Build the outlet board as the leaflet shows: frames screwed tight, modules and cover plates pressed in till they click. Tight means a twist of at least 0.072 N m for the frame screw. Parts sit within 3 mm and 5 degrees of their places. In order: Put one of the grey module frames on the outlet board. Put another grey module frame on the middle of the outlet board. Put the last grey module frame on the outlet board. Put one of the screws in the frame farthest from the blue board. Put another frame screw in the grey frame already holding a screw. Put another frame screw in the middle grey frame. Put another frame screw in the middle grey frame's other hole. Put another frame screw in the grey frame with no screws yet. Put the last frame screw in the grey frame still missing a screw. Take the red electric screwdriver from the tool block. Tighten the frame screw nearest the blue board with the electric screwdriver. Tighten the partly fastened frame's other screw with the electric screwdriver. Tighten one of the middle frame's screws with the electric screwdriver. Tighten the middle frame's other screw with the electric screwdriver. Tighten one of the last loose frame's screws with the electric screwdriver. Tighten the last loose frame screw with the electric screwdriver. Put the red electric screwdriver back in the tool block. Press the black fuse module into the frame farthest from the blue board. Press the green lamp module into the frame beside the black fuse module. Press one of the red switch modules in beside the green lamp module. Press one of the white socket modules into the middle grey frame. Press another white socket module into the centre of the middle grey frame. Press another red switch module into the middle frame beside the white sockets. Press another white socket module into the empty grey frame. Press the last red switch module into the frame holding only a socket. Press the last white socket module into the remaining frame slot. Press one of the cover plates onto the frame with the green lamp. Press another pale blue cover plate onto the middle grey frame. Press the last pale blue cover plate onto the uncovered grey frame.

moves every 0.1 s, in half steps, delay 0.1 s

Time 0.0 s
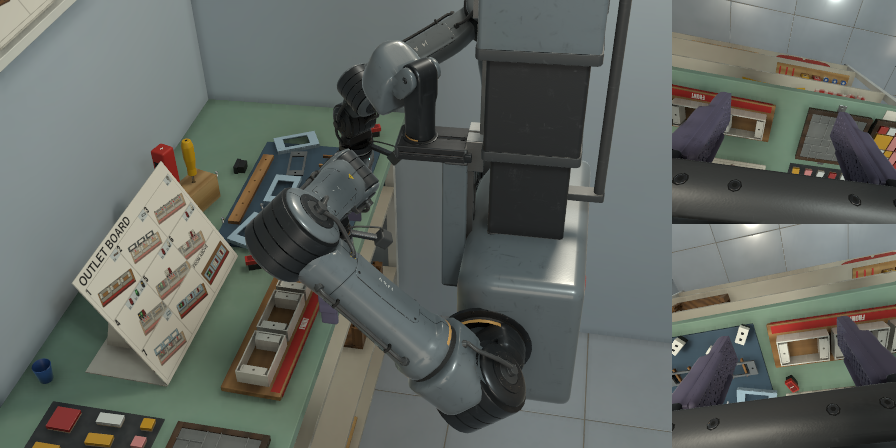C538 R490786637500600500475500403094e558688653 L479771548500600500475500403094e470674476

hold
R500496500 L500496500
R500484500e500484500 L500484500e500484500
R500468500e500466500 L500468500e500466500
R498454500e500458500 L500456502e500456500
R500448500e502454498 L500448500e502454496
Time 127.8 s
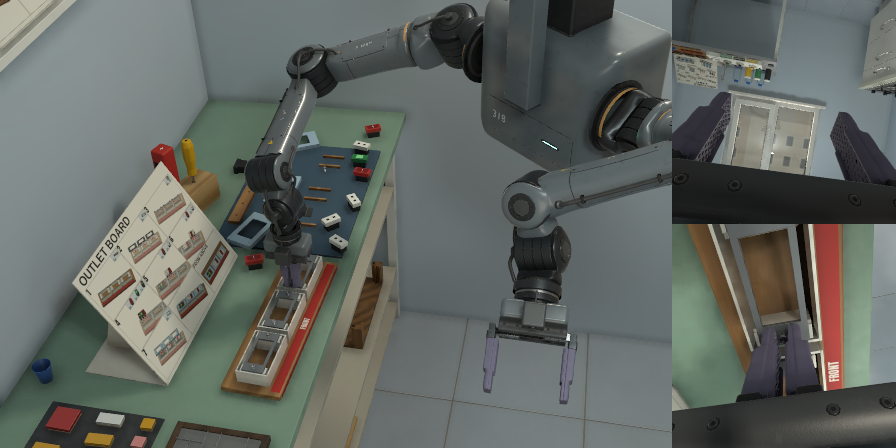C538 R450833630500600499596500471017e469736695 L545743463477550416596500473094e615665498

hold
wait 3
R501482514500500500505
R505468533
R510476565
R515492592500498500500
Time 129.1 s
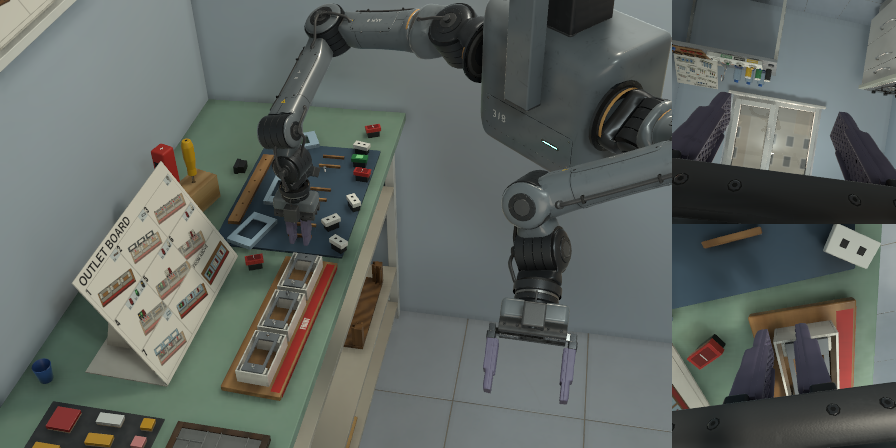C538 R454828664500600499596500472022e479726722 L545743463477550417596500473094e615665498

R516498604500498500500
R518500604
R518502606
R518502604
R518500604500498500500
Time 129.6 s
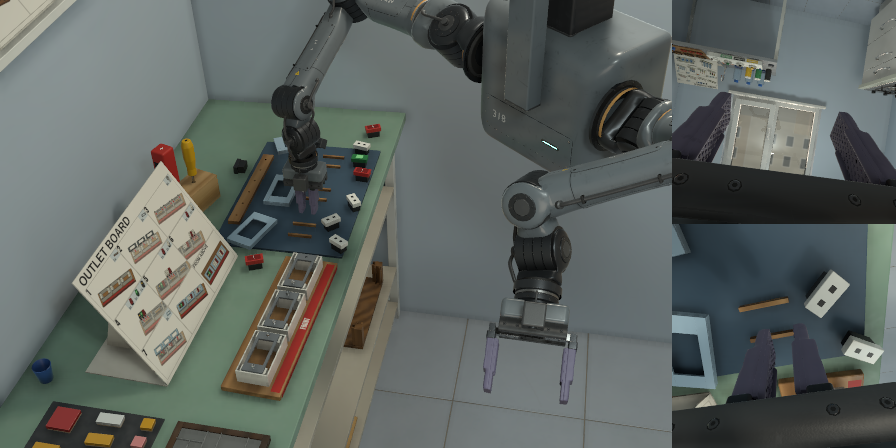C538 R459828690500600499596500473020e493713738 L545743463477550417596500473094e615665498

R516500602
R514500602e544468526
R514500606e538472520
R512500608e533472515
R511500610502498500500
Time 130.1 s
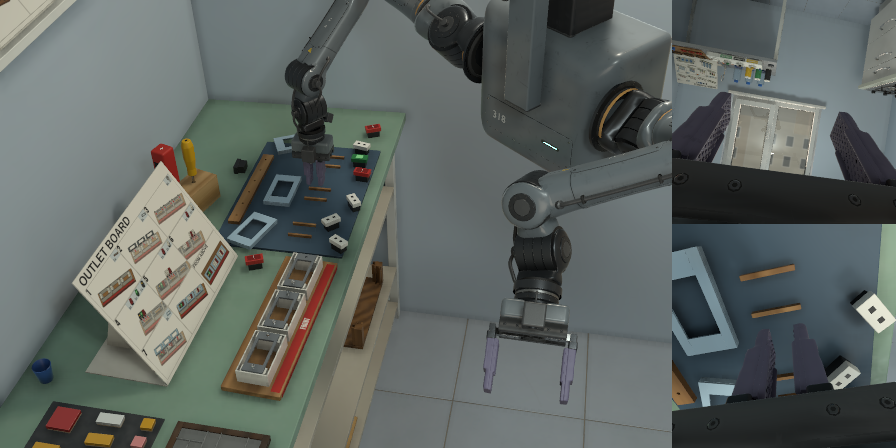C538 R463828722500600499596500474020e504702746 L545743463477550417596500473094e615665498

R512502606
R514508600
R513514590
R508524561500500500500
R505530531
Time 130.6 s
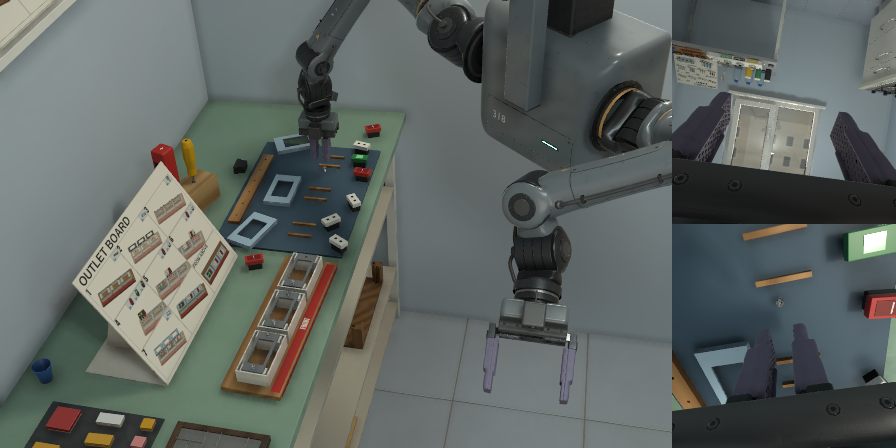C538 R466831749500600500597500475020e509698748 L545743463477550417596500473094e615665498

R503520508
R502506502
hold
hold
hold
hold
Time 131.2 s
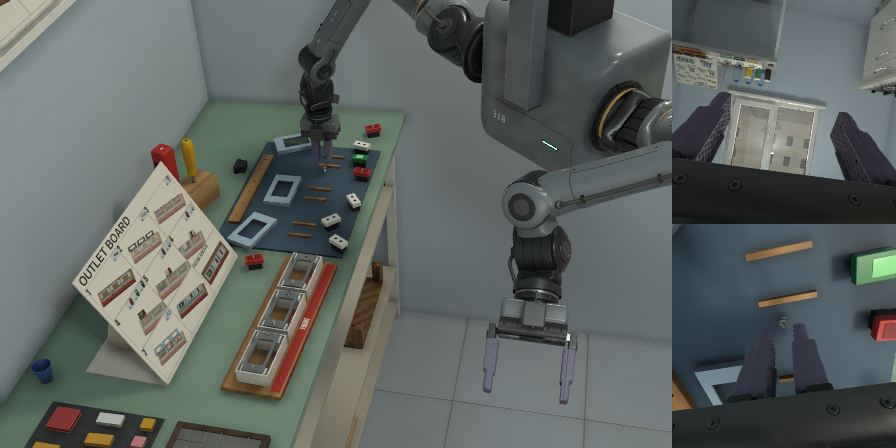C538 R467834751500600500597500475020e507700747 L545743463477550416596500473094e615665498

R500512500
R500524500500498498500
R500528500
R500524500
R502516500
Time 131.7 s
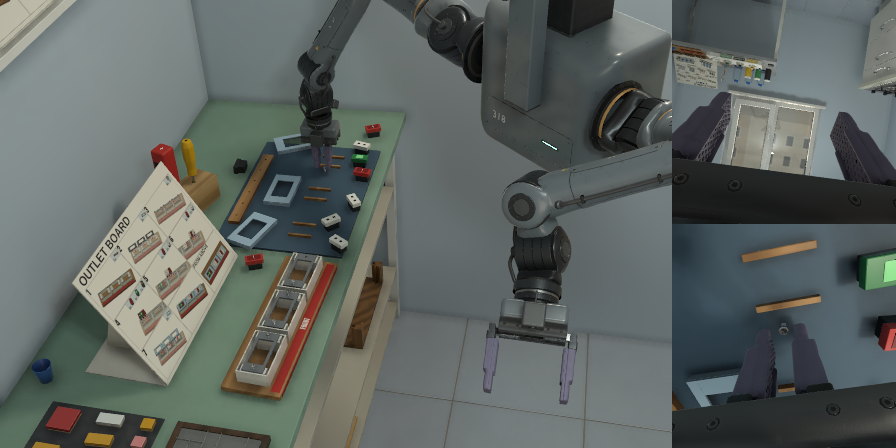C538 R467839751501600500597499476020e505703746 L545743463477550416596500473094e615665498

R502510500
R502506500
hold
R500502500
R500502500500500500480
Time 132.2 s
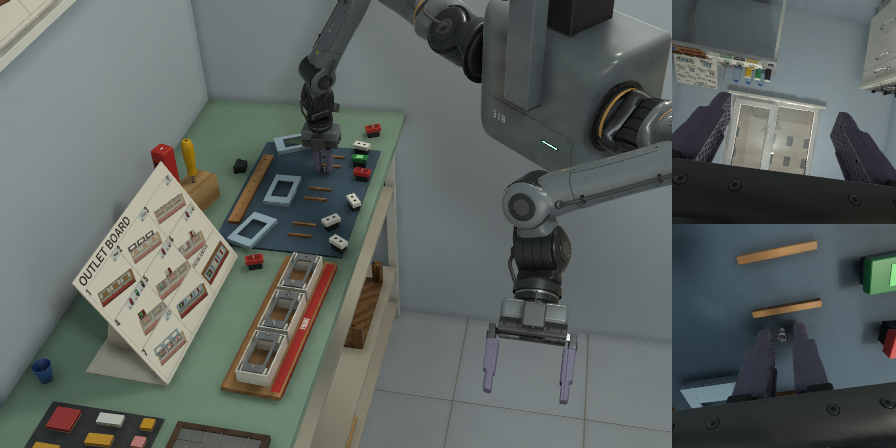C538 R467841751501600500597499476020e503705746 L545743463477550416596500473094e615665498

hold
hold
hold
hold
hold
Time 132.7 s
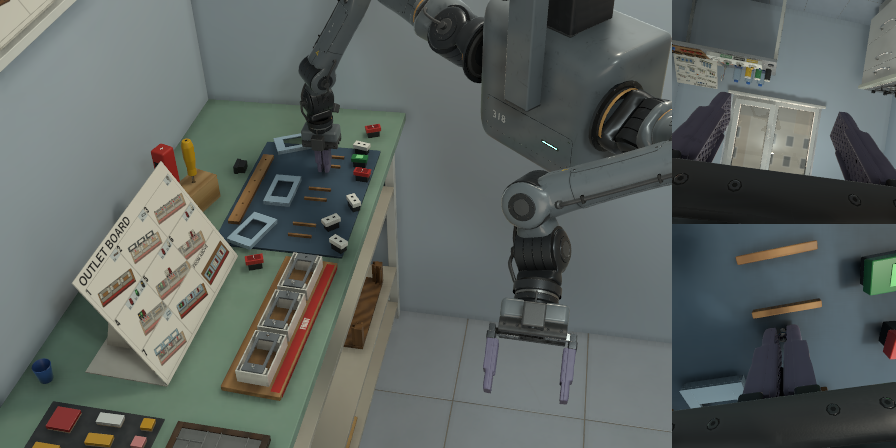C538 R467842751501600500597499476008e503705745 L545743463477550416596500473094e615665498

R498498500
R498492502
R500484502
R502472500
R502462498
R500464500
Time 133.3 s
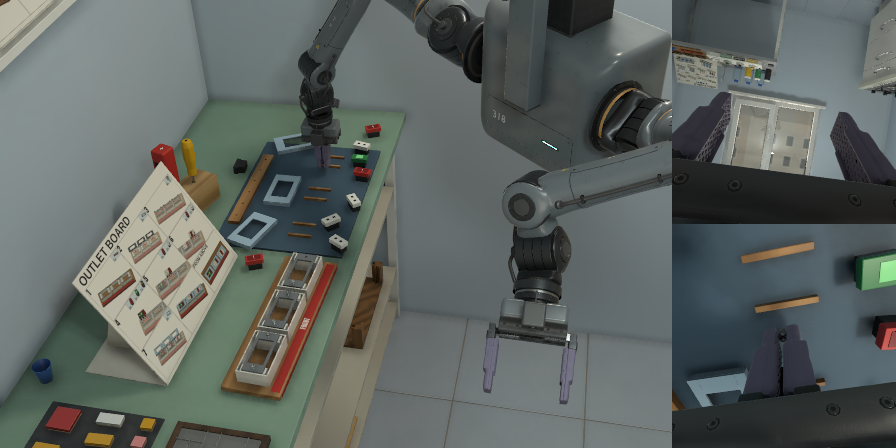C538 R467837751501600500597500475008e505702746 L545743463477550416596500473094e615665498

R500474500
hold
R500498500
hold
hold
R497480488
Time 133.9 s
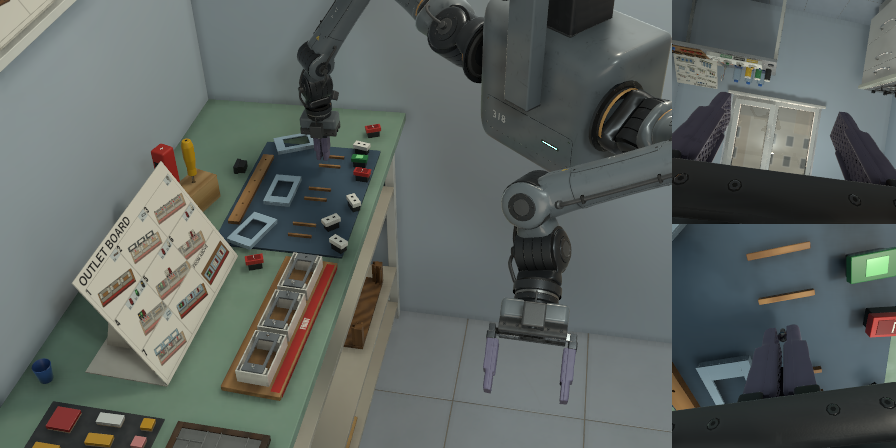C538 R467832751501600500597499476008e508699747 L545743463477550416596500473094e615665498

R497464472
R494470443500502500500e514492505
R491486413e502506502
R490494397e488514497
R490498393
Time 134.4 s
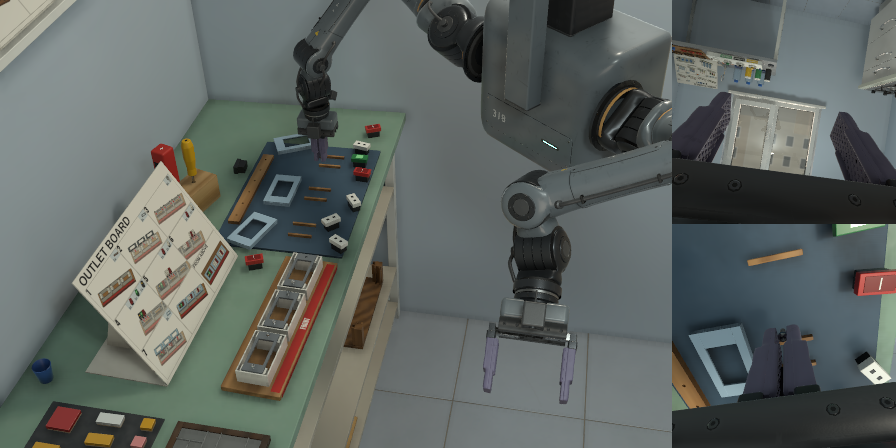C538 R466826739500600500597500475008e510697748 L545743463477550416596500473094e615665498

R488500394500502500500
R486504394
R486504394
R488504394500502500500
R488502394
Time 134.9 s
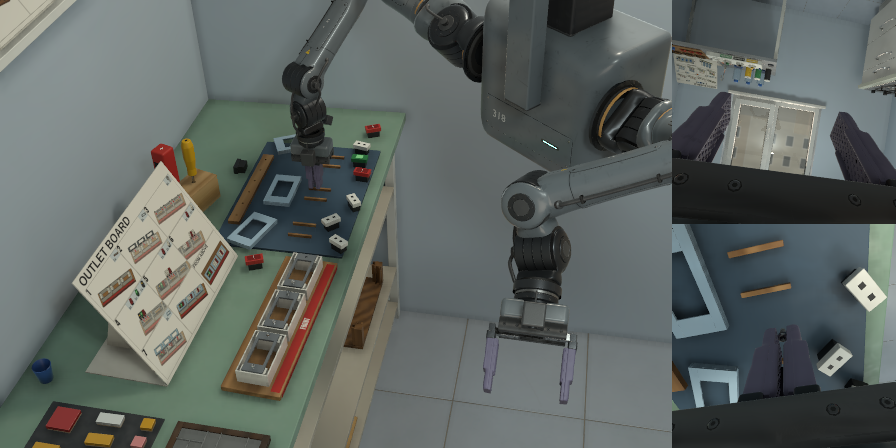C538 R462826709500600500597500474008e502704745 L545743463477550416596500473094e614665498

R486500394
R486500394
R488500392500502500500
R489502390
R487502392
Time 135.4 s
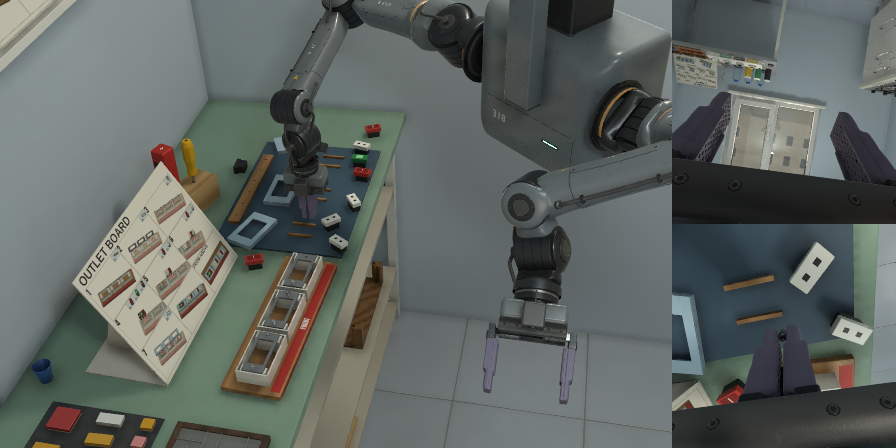C538 R459826679500600500596500472008e488717734 L545743463477550416596500473094e614665498

R486500396
R491500407500502500500e456532435
R495510433
R498520464
R501516486
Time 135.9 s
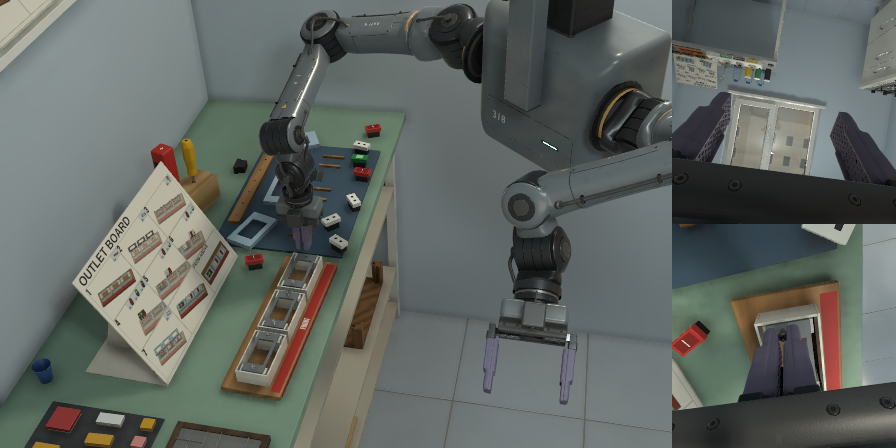C538 R456827653500600500596500471008e476728717 L545743463477550416596500474094e615665498

hold
hold
hold
hold
R500502500
R502504500498500498500
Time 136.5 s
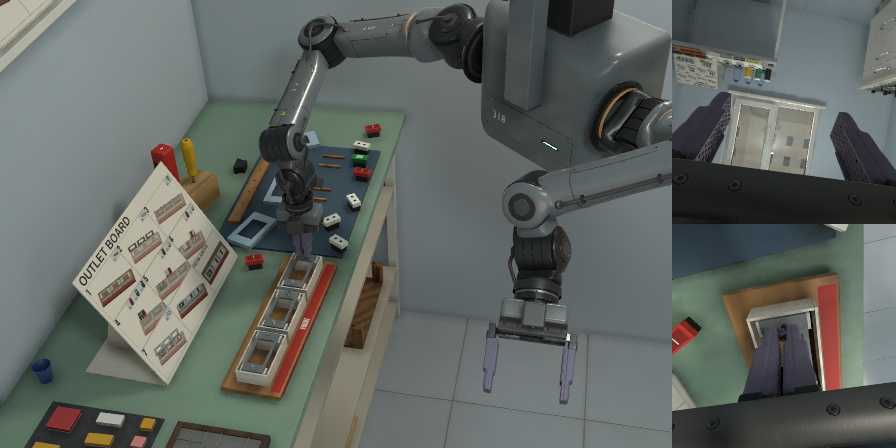C538 R456829651500600500596500471008e475730715 L545743463477550416596500473094e615665498

R502506500
R498506502
R498506500
R500506498
R500508498
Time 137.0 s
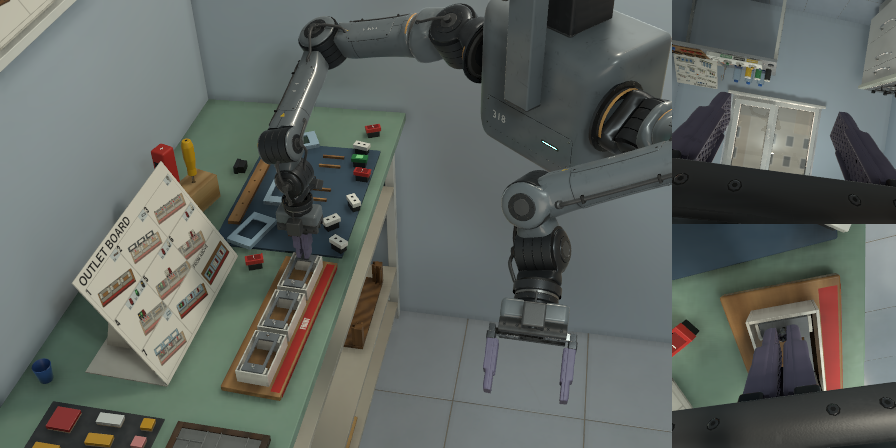C538 R456831652501600499596499471008e476730715 L545743463477550416596500473094e615665498

R500512500
R500514500
R500516498
hold
R502516502
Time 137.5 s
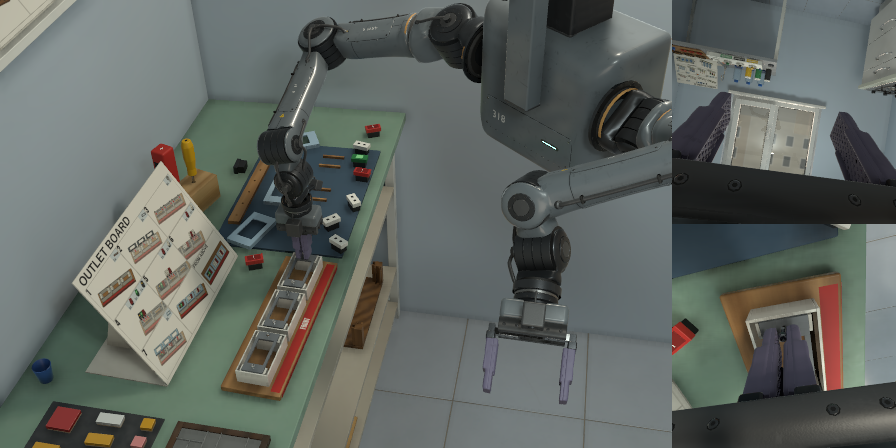C538 R456831651501600499596498471008e475730715 L544743463477550416596500473094e615665498

hold
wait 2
R500502502
R500498500500500500500
R500498502494500503500
R500498502487500509500
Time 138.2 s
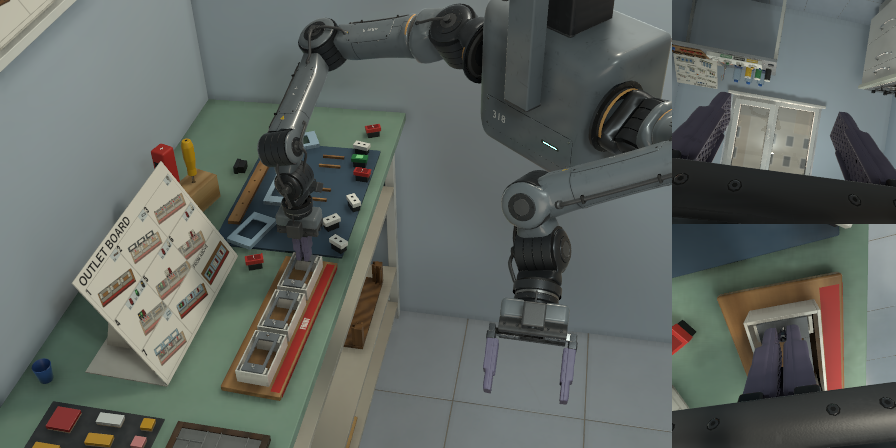C538 R456832651501600499596498471008e475731715 L545743463477550416596500473094e615665498

R502498502485500511500
R502498502485500509500
hold
hold
R500500500500500500500
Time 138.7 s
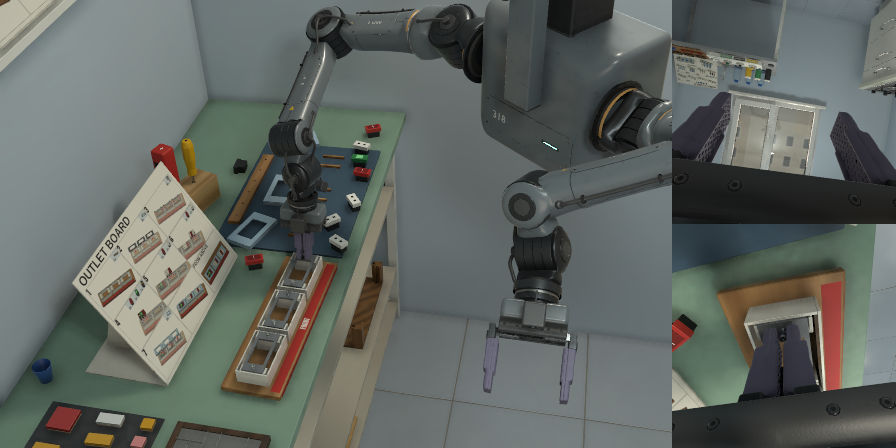C538 R456832651494599487596502471008e480728723 L545743463477550417596500473094e615665498

R500502500
R502504500
R502504500
R502504500
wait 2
R500502500
R500498500
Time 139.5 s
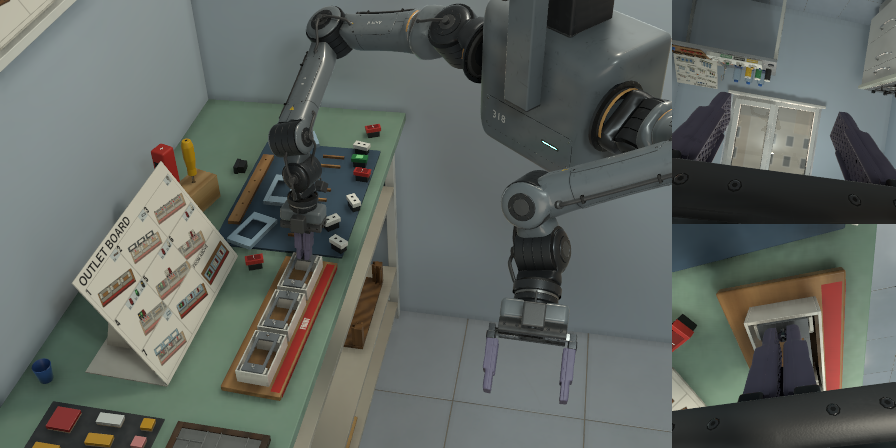C538 R456832651494599487596502471008e480728723 L545743463477550416596500473094e615665498

R500498500494500501500
R500498500485500505500
R502500502483500504500
R502500502485500505500
R500500500490500503500
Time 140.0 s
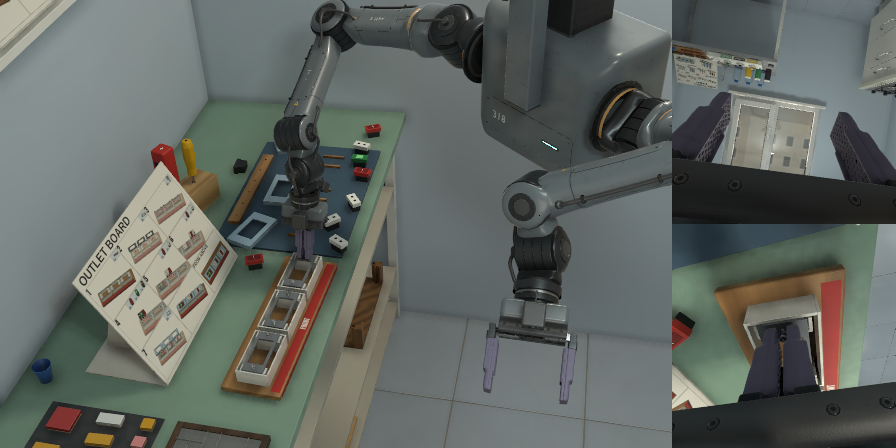C538 R456832652492597478596502471008e483726727 L545743463477550417596500473094e615665498

hold
hold
R500502500
R500504500
hold
R500506500
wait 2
R500502500
R500500500
R500498500
R500498498
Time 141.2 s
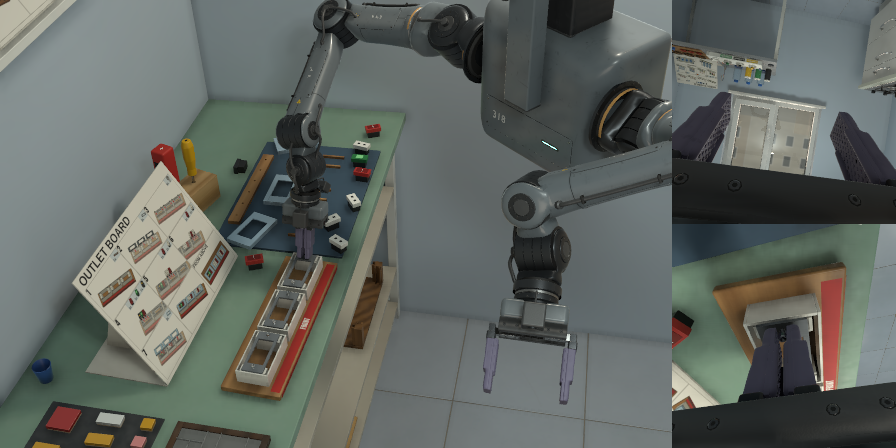C538 R456832651491596475596501471008e484724729 L545743463477550416596500473094e615665498

hold
hold
R500502500
hold
R502504502
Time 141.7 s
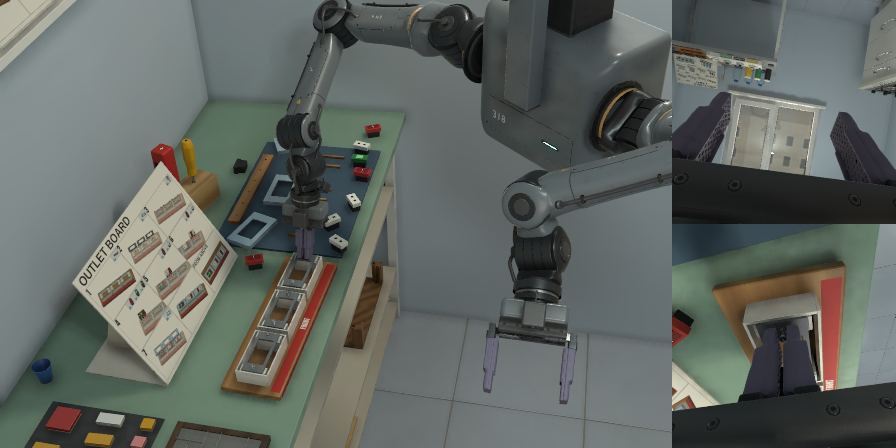C538 R456832651491596475596502471008e484725729 L545743463477550416596500473094e615665498

R500504502
R500504500
hold
hold
R500500502500500502514
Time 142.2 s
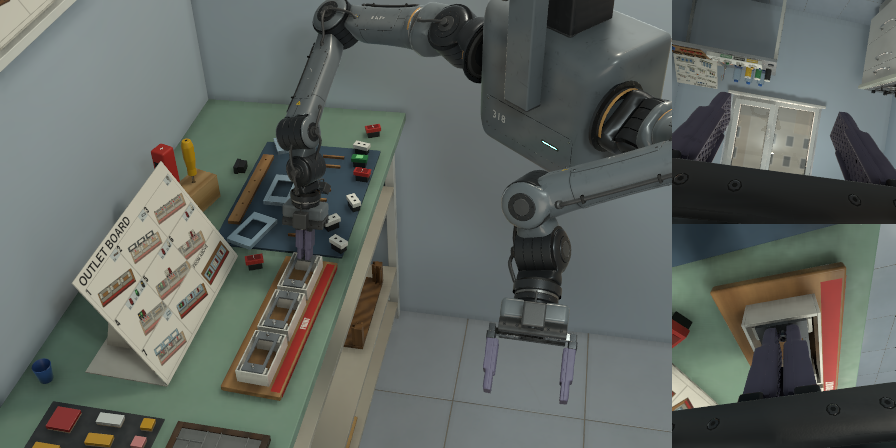C538 R457833651491596475596501471008e484725728 L545743463477550416596500473094e615665498

R500500502500500502510
R500500502500500500500
hold
hold
hold
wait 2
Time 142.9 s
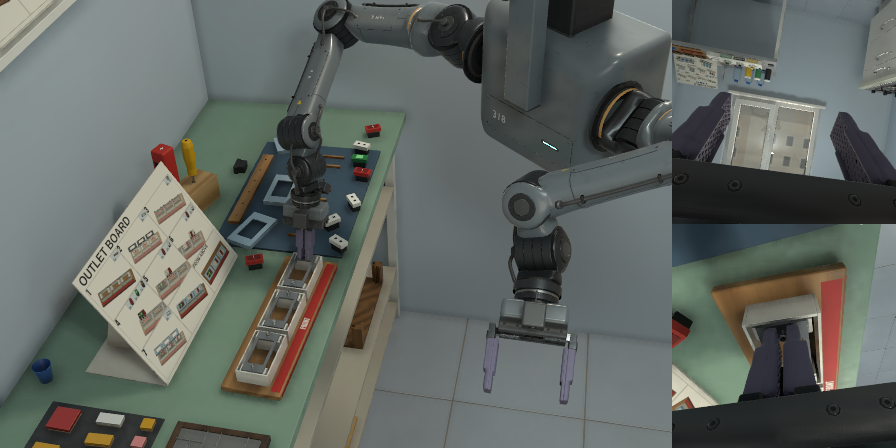C538 R457833651491596475596502471008e484725729 L545743463477550416596500473094e615665498

hold
hold
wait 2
R502482502
R502462504
R500456502
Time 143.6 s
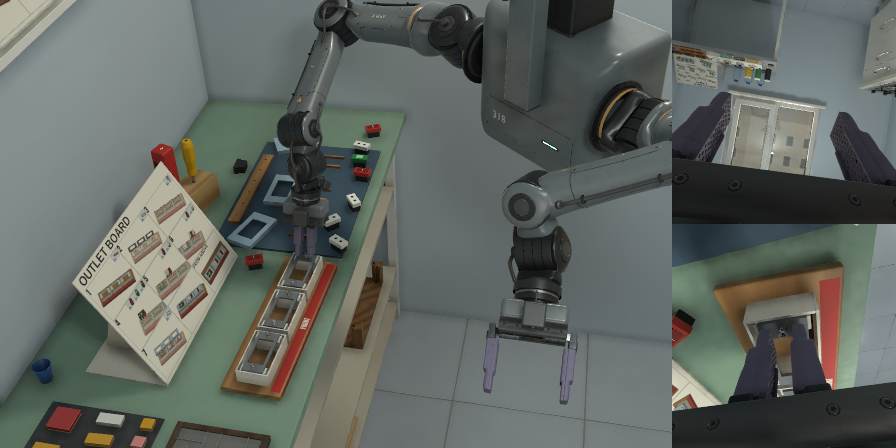C538 R457831652491596475596502471018e485724729 L545743463477550416596500473094e615665498

R500464500
R500480498
R502494500
R502500500
hold
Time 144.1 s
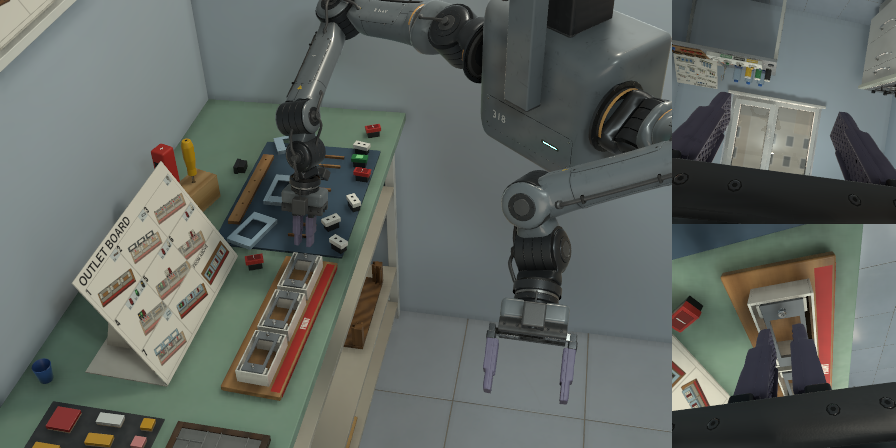C538 R457823652491596475596502471018e486721731 L545743463477550416596500473094e615665498

B501498500
B503490500
B507477500
B511464500
B513456500
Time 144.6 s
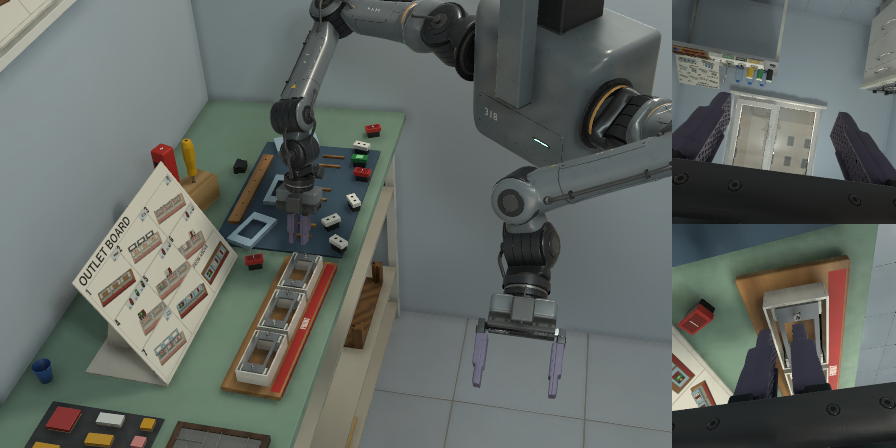C538 R454824654491596475596501471018e482721734 L541743466477550416596500473094e611665501

B512457500
B510467500
B506483500
hold
hold
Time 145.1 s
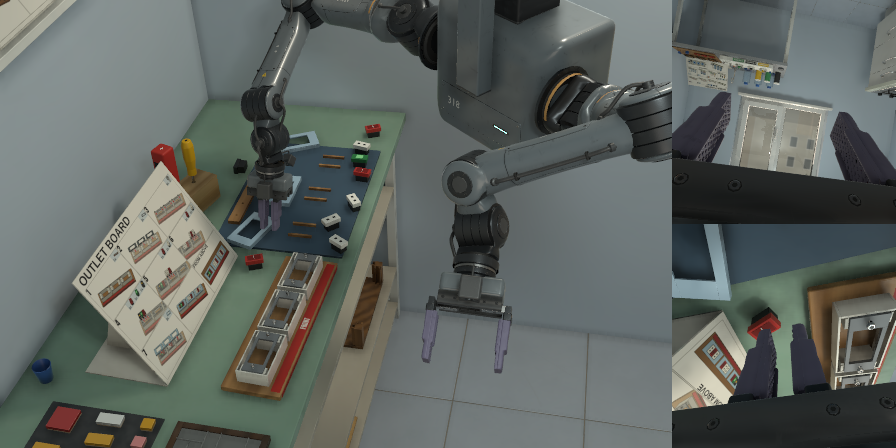C538 R436823668490596475596502471018e466721747 L524743479477550416596500473094e595665514

hold
hold
hold
hold
R499480506
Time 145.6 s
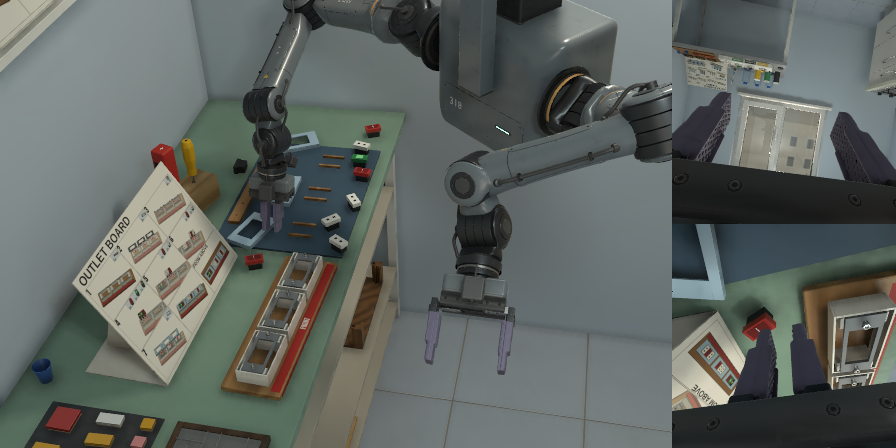C538 R438823667491596475596502471018e467721746 L525743478477550416596500473094e595665514

R494456516500500500540
R483440526502502498540
R468432535504504498540
R452436543508506497540
R439446550511508495539
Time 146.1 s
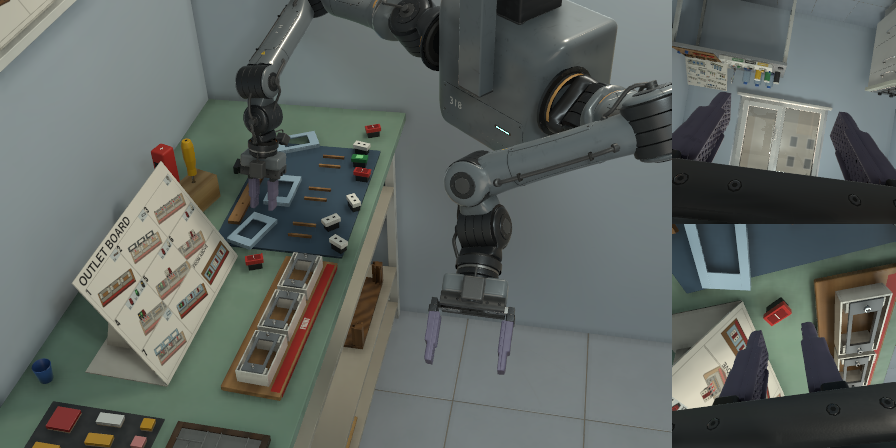C538 R433809674491597477595502469041e470715751 L525743479477550416596500473094e596665514

R431450549511510495500
R427454551511510495500
R427454551511510495500
R433456548511508495500
R448468535509506495500
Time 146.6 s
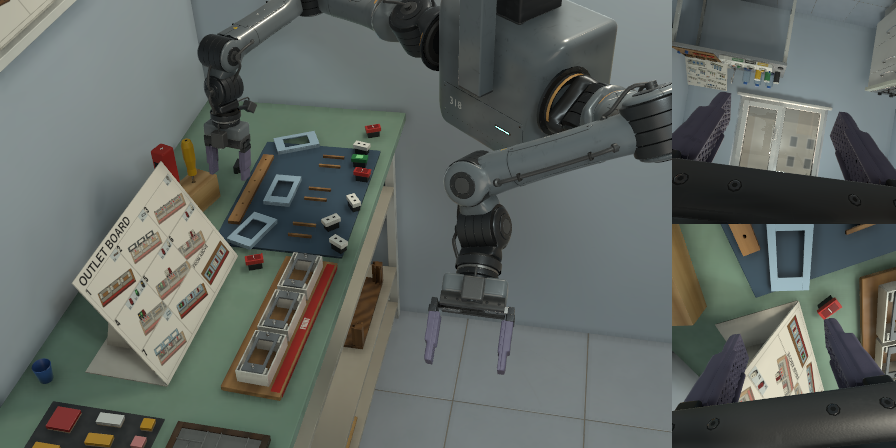C538 R413795688494599487592501460073e468713749 L525743479477550416596500473094e595665514

R464480523506504497500
R472486517506504499500
R474486516506504499500e483486486
R472484515504504498500e483474486
R462480520504504498500e484470482
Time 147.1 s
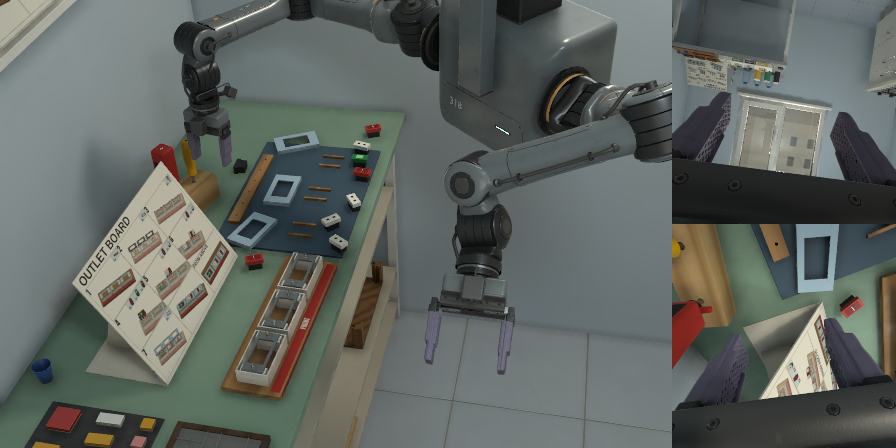C538 R405791694497600493590500457073e463714743 L525743479477550416596500473094e595665514

R447476531504504498500e475466469 Le498498502
R430472537504504498500e470462457
R420470540506504499500e460466440
R418476538506504497500e454468421
R422494537506504497500e451474405
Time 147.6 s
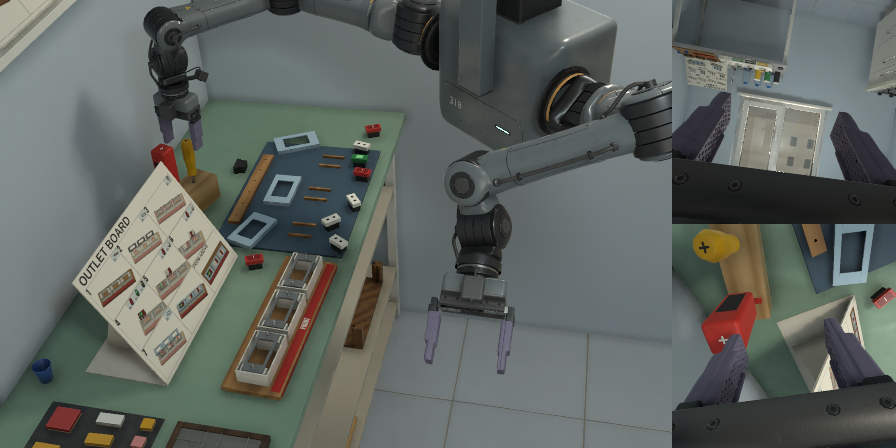C538 R386783703499600497588499453073e455704733 L525743479477550416596500473094e595665514

R430506533506504499500e456486399
R454520522
R477528510
R494522503
R498508500
